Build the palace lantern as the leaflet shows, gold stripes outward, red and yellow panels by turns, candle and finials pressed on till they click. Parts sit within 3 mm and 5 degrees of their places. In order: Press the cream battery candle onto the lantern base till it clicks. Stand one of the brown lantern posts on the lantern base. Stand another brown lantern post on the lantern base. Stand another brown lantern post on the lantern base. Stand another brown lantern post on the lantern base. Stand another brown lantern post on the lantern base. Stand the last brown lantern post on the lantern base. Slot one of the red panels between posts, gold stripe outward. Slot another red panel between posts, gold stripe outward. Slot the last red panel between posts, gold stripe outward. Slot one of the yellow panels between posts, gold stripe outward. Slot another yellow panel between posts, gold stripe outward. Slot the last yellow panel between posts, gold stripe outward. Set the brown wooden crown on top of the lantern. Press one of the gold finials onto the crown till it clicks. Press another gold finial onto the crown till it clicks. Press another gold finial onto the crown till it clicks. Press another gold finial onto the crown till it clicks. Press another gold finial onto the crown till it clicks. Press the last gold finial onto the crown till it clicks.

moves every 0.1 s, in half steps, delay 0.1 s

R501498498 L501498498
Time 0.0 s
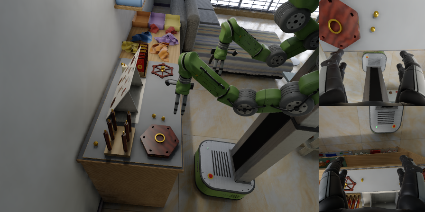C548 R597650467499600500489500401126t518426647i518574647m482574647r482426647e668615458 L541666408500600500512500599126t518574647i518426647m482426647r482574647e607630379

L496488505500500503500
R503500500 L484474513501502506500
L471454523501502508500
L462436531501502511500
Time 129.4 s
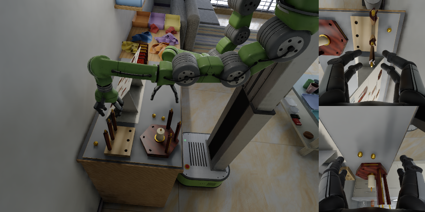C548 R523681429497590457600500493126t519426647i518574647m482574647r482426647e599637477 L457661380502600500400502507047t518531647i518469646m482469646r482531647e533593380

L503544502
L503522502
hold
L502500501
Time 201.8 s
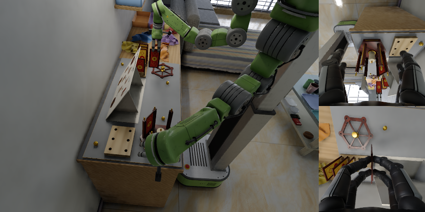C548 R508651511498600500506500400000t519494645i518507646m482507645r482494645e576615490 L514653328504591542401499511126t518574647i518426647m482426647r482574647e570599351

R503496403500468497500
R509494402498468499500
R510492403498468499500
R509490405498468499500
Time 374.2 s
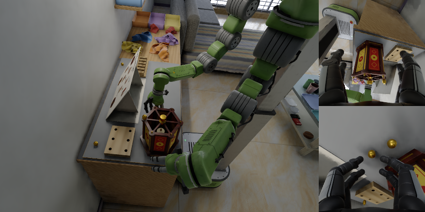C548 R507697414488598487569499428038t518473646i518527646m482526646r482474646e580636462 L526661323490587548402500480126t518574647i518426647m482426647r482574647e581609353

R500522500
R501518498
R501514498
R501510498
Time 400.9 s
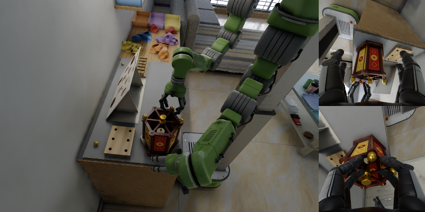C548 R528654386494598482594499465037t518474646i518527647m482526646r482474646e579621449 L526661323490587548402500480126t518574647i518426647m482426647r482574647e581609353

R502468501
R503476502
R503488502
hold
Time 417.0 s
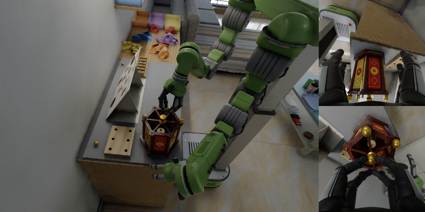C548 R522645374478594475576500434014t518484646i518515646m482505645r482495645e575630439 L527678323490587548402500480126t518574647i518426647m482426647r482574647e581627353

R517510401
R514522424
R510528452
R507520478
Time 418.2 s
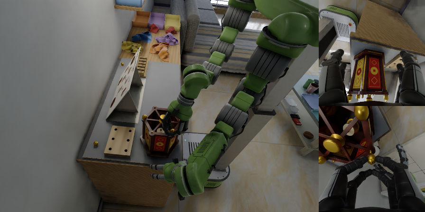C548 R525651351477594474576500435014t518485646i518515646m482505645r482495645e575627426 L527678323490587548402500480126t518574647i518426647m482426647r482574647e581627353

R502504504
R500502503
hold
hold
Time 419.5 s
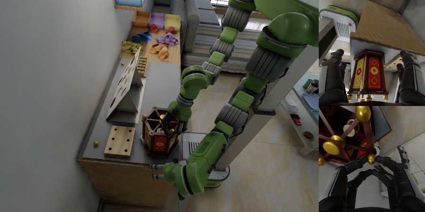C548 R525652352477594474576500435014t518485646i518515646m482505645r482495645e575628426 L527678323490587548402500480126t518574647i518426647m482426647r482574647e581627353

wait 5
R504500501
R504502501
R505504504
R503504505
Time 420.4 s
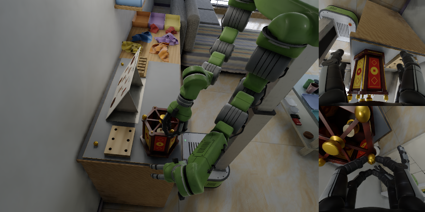C548 R525652352477594474576500434014t518485646i518515646m482505645r482495645e575628426 L527678323490587548402500480126t518574647i518426647m482426647r482574647e581627353

R503504505
hold
R502502501
R502504501
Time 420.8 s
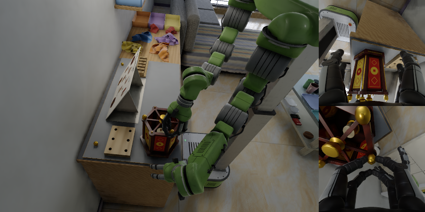C548 R525653352477594474576500435014t518485646i518515646m482505645r482495645e575629427 L527678323490587548402500480126t518574647i518426647m482426647r482574647e581627353

R502504501
R502502501
R502502501
R503502502
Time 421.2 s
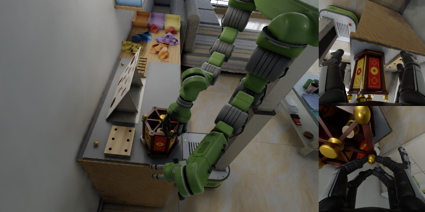C548 R525655352477594474576500435014t518485646i518515646m482505645r482495645e575629427 L526678323490587548402500480126t518574647i518426647m482426647r482574647e581627353

R503502502
R500504503
R500504503
R502506501
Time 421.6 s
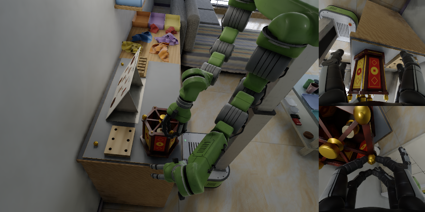C548 R525655352477594474576500435014t518485646i518515646m482505645r482495645e575630427 L527678323490587548402500480126t518574647i518426647m482426647r482574647e581627353

R502508501
R503508502
R503498502
hold
hold
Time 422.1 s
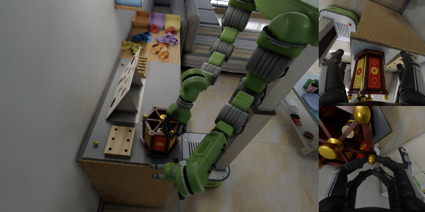C548 R525655352477594474576500434014t518485646i518515646m482505645r482495645e575630427 L527678324490587548402500480126t518574647i518426647m482426647r482574647e581627353

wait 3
Rt500510496i500484494m500485493r500515493
Rt500502499i500496499m500496499r500504499
R500500503t500499500i500501500m500501500r500499500
Rt500499500i500501500m500501500
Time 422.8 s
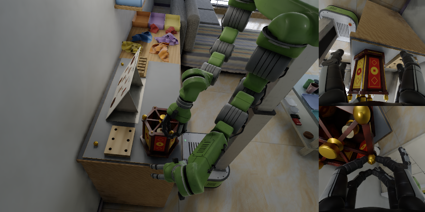C548 R525655352477594474576500435015t518484646i518515646m482506646r482494646e575630427 L527678323490587548402500480126t518574647i518426647m482426647r482574647e581627353

Rt500498500i500502500m500502499r500498499
Rt500498500i500502500
R503498502t500493500i500507500m500509500r500491500
Rt500489500i500511500m500518501r500482501
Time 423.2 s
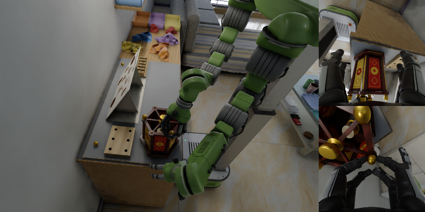C548 R525655352477594474576500435020t518482646i518518646m482508646r482492646e575630427 L527678323490587548402500480126t518574647i518426647m482426647r482574647e581627353

Rt500492500
Rt500498500i500504500
Rm500505500r500495500
Ri500499500
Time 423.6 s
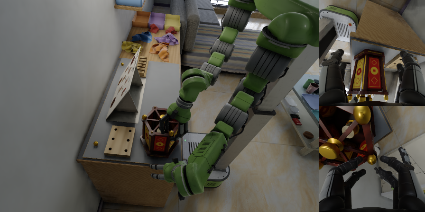C548 R525655352477594474576500435039t518472646i518528646m482524647r482476647e575630427 L527678323490587548402500480126t518574647i518426647m482426647r482574647e581627353

R503496502
R503488502
R503478502
R503470500
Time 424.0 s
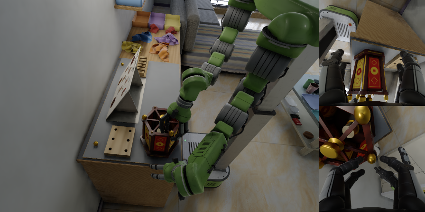C548 R525654352477594474576500435037t518474646i518527646m482526647r482474646e575629427 L527678323490587548402500480126t518574647i518426647m482426647r482574647e581627353

R503468500
R504470501
R505474504
R503484502
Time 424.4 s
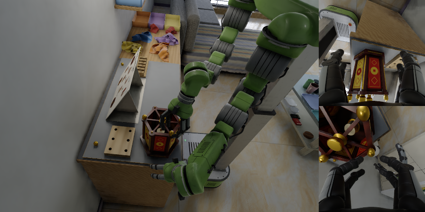C548 R525648352477594474576500435037t518474646i518527646m482526647r482474646e574626425 L527678323490587548402500480126t518574647i518426647m482426647r482574647e581627353

hold
hold
R500492526
R496484550
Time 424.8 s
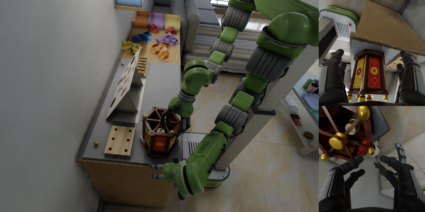C548 R526646352477594474576500435037t518474646i518527646m482526647r482474646e574625425 L527678323490587548402500480126t518574647i518426647m482426647r482574647e581627353

R489484578
R483488596
R480492609
R476494614
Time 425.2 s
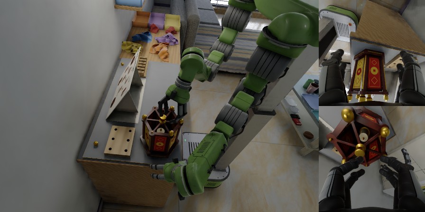C548 R523643369477593473576500435037t518474646i518527646m482526647r482474646e574629434 L527678323490587549402500480126t518574647i518426647m482426647r482574647e581627353

R474498613
R474502610
R477502609
R483500612501504498500
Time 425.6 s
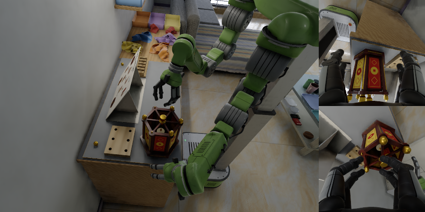C548 R517643392477593473576500435037t518474646i518527646m482526647r482474646e575633448 L527678323490587549402500480126t518574647i518426647m482426647r482574647e581627353

R486502614501506498500
R489506617502510501500
R494512613502514501500
R499514607502518501500 L502496501
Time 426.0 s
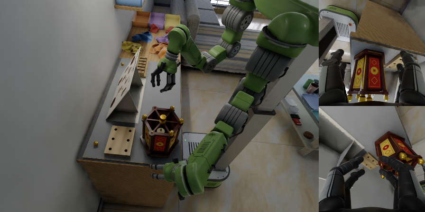C548 R514644416475593474572500431037t518474646i518527646m482526647r482474646e578635461 L527678323490587549402500480126t518574647i518426647m482426647r482574647e581626353

R503516605500522503500 L503494500e498488499
R505518606500524503500 L503492500e498486499
R505520609499526502500 L503494500e498490499
R504522611499526502500 L502494501
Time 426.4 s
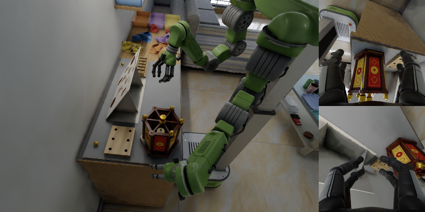C548 R514648438470593477560500420037t518474646i518527646m482526647r482474646e586639471 L527677323490587548402500480126t518574647i518426647m482426647r482574647e581625352

R505522609500526503500 L500492500
R509520607500526503500 L500492500
R509518607502526501500 L502494501
R505516609502526501500 L502494501
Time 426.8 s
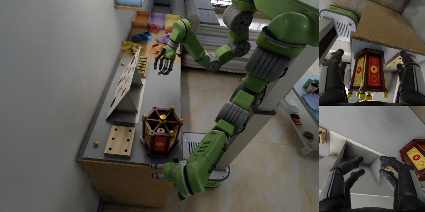C548 R515652460464591482544499410037t518474646i518527646m482526647r482474646e594645477 L526676323490587548402500480126t518574647i518426647m482426647r482574647e581624352

R498514611500526503500 L502492501
R491512611500526503500 L502492501
R484512610500526503500 L502492501
R479512606502526501500 L500492500
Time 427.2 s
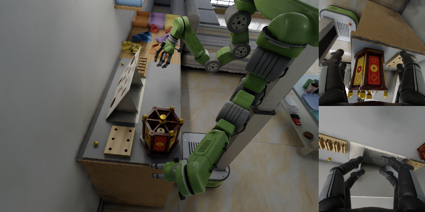C548 R514655483460591488527500404037t518474646i518527646m482526647r482474646e596648480 L526675323490587548402500480126t518574647i518426647m482426647r482574647e581623352

R478512608502528501500
R478512608500528503500 L503494500
R478510611502526504500 L504492501
R478510611503526502500 L504492501
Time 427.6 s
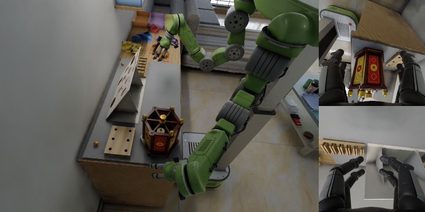C548 R509657506457590496508499400037t518474646i518527646m482526647r482474646e591649485 L526674322490587548402500480126t518574647i518426647m482426647r482574647e581622352

R480512609503526502500 L502494501
R477514607502526504500 L501494498
R463514598500524503500 L501494498
R446510587500520503500 L503494500
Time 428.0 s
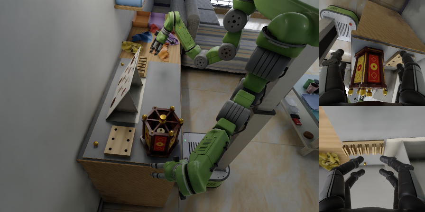C548 R503660529456589504490500400037t518474646i518527646m482526647r482474646e584649492 L526673322490587548402500480126t518574647i518426647m482426647r482574647e581621351

R424506567503516502500 L503492500
R406504548503510502500 L503492500
R398502529 L501492498
R395500519500502503500 L501494498
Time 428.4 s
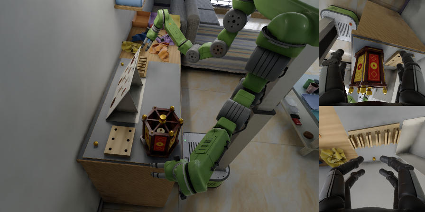C548 R486662542456589508481500402037t518474646i518527646m482526647r482474646e571645501 L527672322490587548402500480126t518574647i518426647m482426647r482574647e581620351

R394496511 L502492497
R394494508 L502492497
R394498511 L501492498
R398502513 L501494498
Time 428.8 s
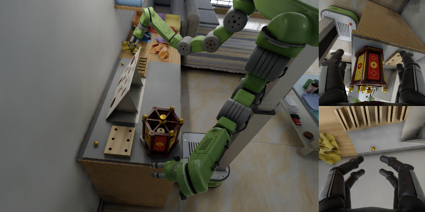C548 R463662544456589508481500402037t518474646i518527646m482526647r482474646e556636506 L526670322490587548402500480126t518574647i518426647m482426647r482574647e580619351

R416502510 L501494498
R441500507
R470498502
R490496500 L503498500
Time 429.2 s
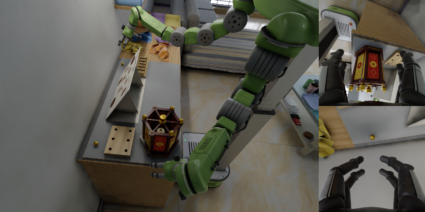C548 R447663547456589508481500402037t518474646i518527646m482526647r482474646e543623509 L526669321490587548402500480126t518574647i518426647m482426647r482574647e580618351

hold
R503498500
hold
hold
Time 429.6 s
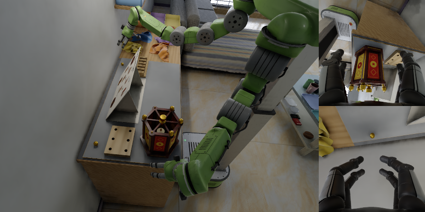C548 R446663546455589509481500402037t518474646i518527646m482526647r482474646e542622509 L526669321490587548402500480126t518574647i518426647m482426647r482574647e580618351

R501500498 L502500501
L502500501
R502498497
hold
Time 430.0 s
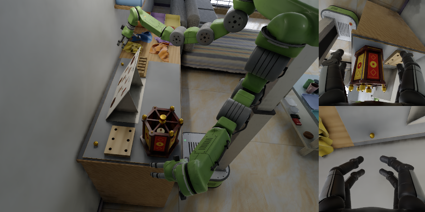C548 R446663546455589509481500402037t518474646i518527646m482526647r482474646e542622509 L526670321490587548402500480126t518574647i518426647m482426647r482574647e580618351

R503498500
hold
R502502501 L502502501
R503512500e497510500 L502512501e498514499
R503526500e497528500 L503526500e498530499
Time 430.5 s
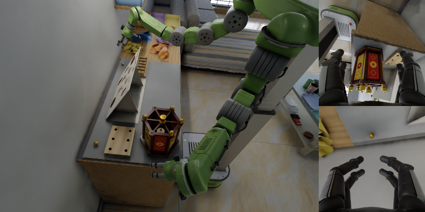C548 R446663546455589509481500402037t518474646i518527646m482526647r482474646e542622509 L526670321490587548402500480126t518574647i518426647m482426647r482574647e580618351

R503542500e498540499 L503540500e498542499
R502550501e498542499 L500550500e498550499
R503550500e498542499 L500550500e498550499
R503542500e498542499 L503544500e498546499
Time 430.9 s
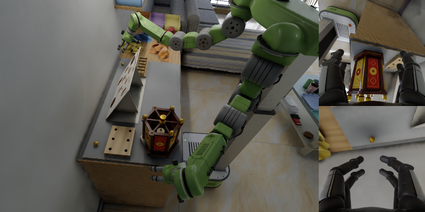C548 R446673546455589509481500402037t518474646i518527646m482526647r482474646e542630509 L526680321490587548402500480126t518574647i518426647m482426647r482574647e580627351

R503540500e497542500 L503542500e498544499
R503542500e497542500 L504544501e498546499
R503544500e497542500 L502542501e498546499
R502540501e497540500 L502540501e498542499
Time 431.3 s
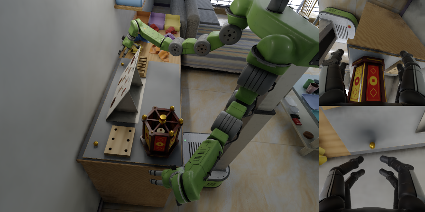C548 R446683546455589509481500402037t518474646i518527646m482526647r482474646e543640509 L526689321490587548402500480126t518574647i518426647m482426647r482574647e580636351

R502540501e497540500 L502540501e498542499
R503538500e497540500 L503540500e498542499
R503530500e497538500 L503532500e498536499
R503516500e496524499 L503518500e498522499
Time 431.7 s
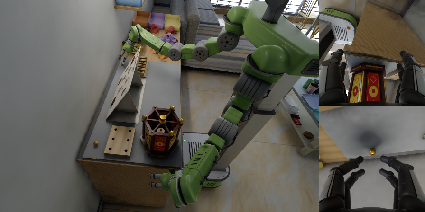C548 R446692546455589509481500402037t518474646i518527646m482526647r482474646e543649509 L526698321490587548402500480126t518574647i518426647m482426647r482574647e580646351

hold
hold
R503500500
hold
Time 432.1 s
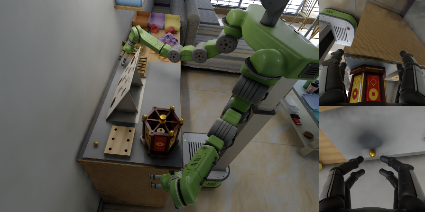C548 R446693546455589509481500402037t518474646i518527646m482526647r482474646e542652509 L526699321490587548402500480126t518574647i518426647m482426647r482574647e580648351

hold
R500502500
R497504500
R497506500 L502498501
R497508500
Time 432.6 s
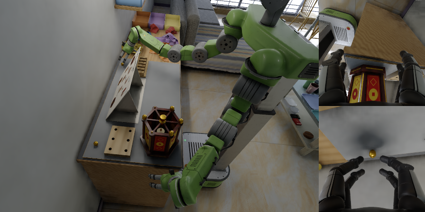C548 R446693546455589509481500402037t518474646i518527646m482526647r482474646e542652509 L526700321490587548402500480126t518574647i518426647m482426647r482574647e580648351

R497508500
R497508500
R497508500
R498510499
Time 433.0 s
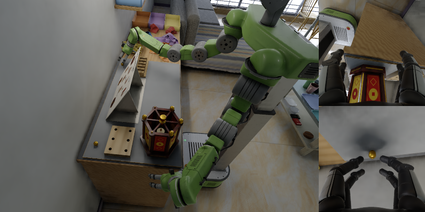C548 R444695546455589509481500402037t518474646i518527646m482526647r482474646e541651509 L526699321490587548402500480126t518574647i518426647m482426647r482574647e580648351

R497510500
R497510500
R497508500
R497508500
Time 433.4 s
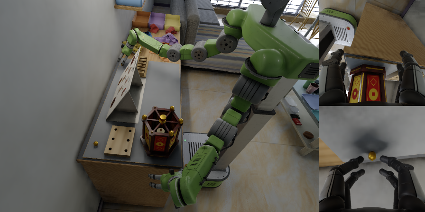C548 R443698546455589509481500402037t518474646i518527646m482526647r482474646e541651509 L526699321490587548402500480126t518574647i518426647m482426647r482574647e580648351

R497508500
R496508502
R494508501
R496508499
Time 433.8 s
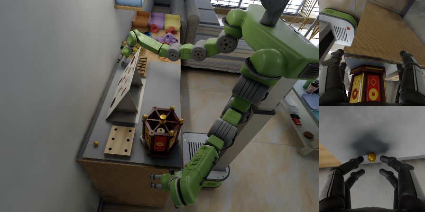C548 R442700546455589509481500402037t518474646i518527646m482526647r482474646e540649509 L526699321490587548402500480126t518574647i518426647m482426647r482574647e580648351

R496508499
R496508499
R496508499
hold
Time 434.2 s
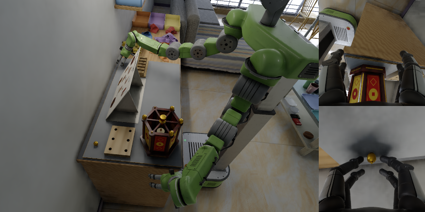C548 R440702546455589509481500402037t518474646i518527646m482526647r482474646e539648509 L526699321490587548402500480126t518574647i518426647m482426647r482574647e580648351

hold
hold
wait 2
R504498501t500505500i500495500m500495500r500505500
R506498502
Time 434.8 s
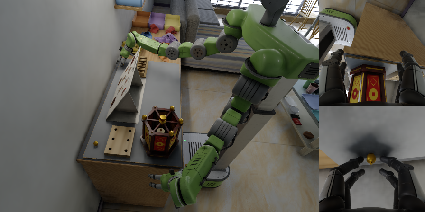C548 R440703546455589509481500402037t518474646i518527646m482526647r482474646e538647509 L526699321490587548402500480126t518574647i518426647m482426647r482574647e580648351

Rm500495500
Rt500504500i500495500m500495500r500505500
Rt500504500m500495500r500505500
Rt500504500i500495500m500495500r500505500
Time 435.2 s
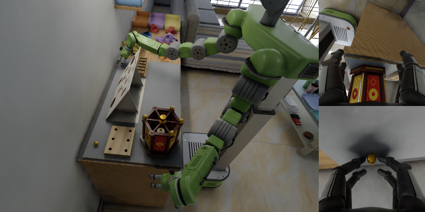C548 R440703547455589509481500402026t518479646i518522646m482521647r482479646e539648510 L526699321490587548402500480126t518574647i518426647m482426647r482574647e580648351

Rt500504500i500495500m500495500r500505500
Rt500504500i500495500m500495500r500505500
Rt500499500i500501500m500495500r500505500
Rt500499500i500501500m500495500r500505500
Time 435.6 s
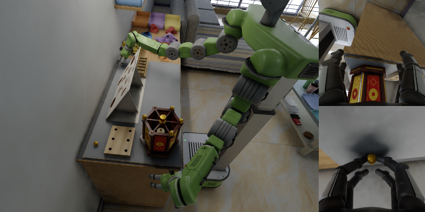C548 R440703547455589509481500402019t518483647i518518647m482515647r482485647e539648510 L526699321490587548402500480126t518574647i518426647m482426647r482574647e580648351

Rm500495500r500505500
Rm500495500r500505500
Rm500495500r500505500
Rm500495500r500505500
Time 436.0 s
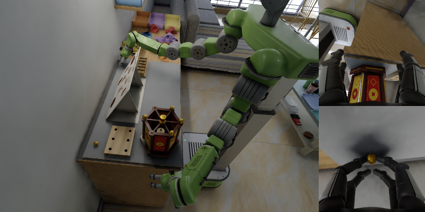C548 R440703547455589509481500402021t518482647i518519647m482509647r482490647e539648510 L526699321490587548402500480126t518574647i518426647m482426647r482574647e580648351

Rt500505499i500493498m500495498r500505498
Rt500512496i500483494m500486493r500514493
Rt500517493i500475489m500478487r500522487
Rt500518492i500474488m500477486r500523486
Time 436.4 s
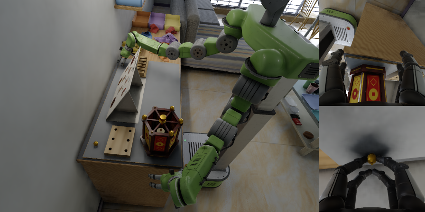C548 R440703547455589509481500402017t518484647i518517647m482506646r482494646e539648510 L526699321490587548402500480126t518574647i518426647m482426647r482574647e580648351

hold
Rr500522487
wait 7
R504496501
hold
hold
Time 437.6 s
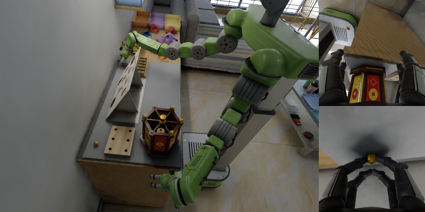C548 R440703547455589509481500402015t518485646i518516646m482505646r482495645e539648510 L526699321490587548402500480126t518574647i518426647m482426647r482574647e580648351

hold
R503494500 L503494500
R503482500e498484499 L503484500e498486499
R503468500e498466499 L503468500e498470499
R503452500e497454500 L503454500e498456499
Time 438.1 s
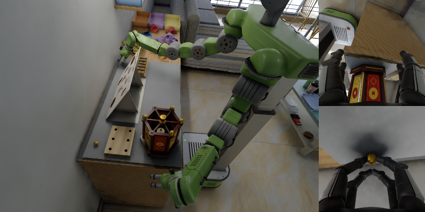C548 R441701547455589509481500402015t518485646i518516646m482505646r482495645e539647510 L526698321490587548402500480126t518574647i518426647m482426647r482574647e580647351

R504444498e497452500 L503444500e497450498
R504446498e497452500 L502446501e497452498
R503452500e497450500 L500452500e498456499
R503456500e497450500 L502456501e498456499
